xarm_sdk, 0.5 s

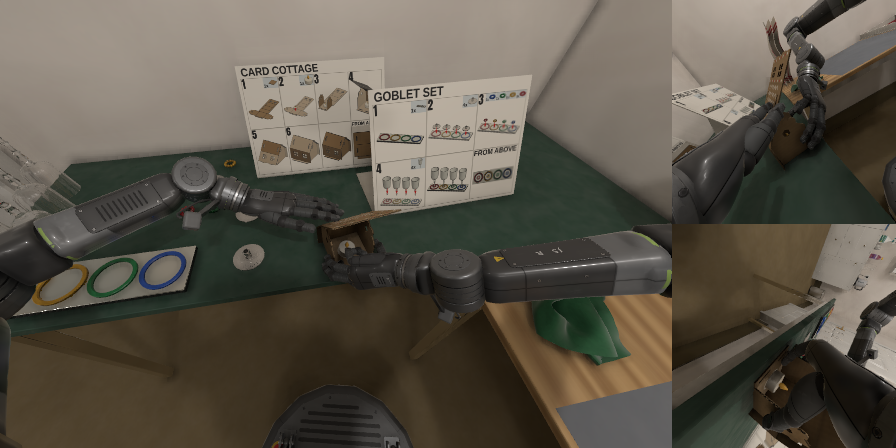R 448 -22 28, 85 29 -43, -43 87 -26, 92, tips 14 -4 124, 21 87 125, 4 120 123, -12 106 122, -21 39 60. L 459 105 64, -14 -41 -90, -16 91 -38, 32, tips 56 -103 75, 32 -147 92, 4 -153 102, -18 -144 98, -40 -122 87. Base. Head 3 40. Camera 162 5 473, 64 4 -77, 5 -100 -1
right.set_servo_cartesian([447.9, -22.4, 28.2, -148.9, 59.9, -126.3])
right.set_gripper_position(819)
right.move_thumb(14.5, -4.1, 124.0)
right.move_index(20.7, 87.1, 125.4)
right.move_middle(3.9, 119.6, 122.8)
right.move_ring(-11.5, 106.2, 122.3)
right.move_little(-21.3, 38.8, 59.8)
left.set_servo_cartesian([459.1, 104.9, 64.0, -157.0, -11.2, -174.7])
left.set_gripper_position(283)
left.move_thumb(55.7, -103.2, 75.0)
left.move_index(31.8, -147.1, 91.9)
left.move_middle(4.1, -153.2, 101.9)
left.move_ring(-17.8, -144.4, 97.8)
left.move_little(-39.6, -122.1, 86.6)
base.move(0.0, 0.0, 0.0)
head.move(3.1, 40.1)

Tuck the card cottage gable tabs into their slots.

right.set_servo_cartesian([447.7, -22.9, 22.3, -148.2, 59.0, -125.9])
right.set_gripper_position(850)
right.move_thumb(14.6, -4.1, 124.0)
right.move_index(27.7, 99.1, 124.3)
right.move_middle(3.9, 118.8, 123.5)
right.move_ring(-11.6, 105.1, 122.6)
right.move_little(-21.2, 38.8, 59.7)
left.set_servo_cartesian([452.1, 101.5, 55.4, -157.2, -13.5, -175.8])
left.set_gripper_position(277)
left.move_thumb(55.6, -103.2, 75.0)
left.move_index(33.7, -145.6, 94.1)
left.move_middle(4.0, -153.2, 101.9)
left.move_ring(-18.0, -144.4, 97.6)
left.move_little(-39.4, -122.9, 85.1)
base.move(-0.1, 0.1, 0.0)
